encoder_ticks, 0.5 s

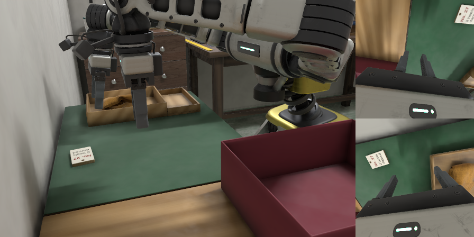R joints 111 16 -102 75 -78 84 -122, 536 -54 100, 18 0 -98, -1 -100 0, 96. L joints 118 45 -102 85 109 -99 33, 482 253 144, 0 0 -100, -10 -99 0, 32. Torso joints 224. Base. Camera 586 796 350, -29 -89 -36, -94 33 -5
3311,2229,890,2898,1161,3005,659,96,3387,2557,886,3011,3285,917,2429,32,224,0,0,2048

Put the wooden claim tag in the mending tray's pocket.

3245,1987,882,2626,1091,2935,617,96,3387,2557,886,3011,3285,917,2429,32,224,0,0,2048
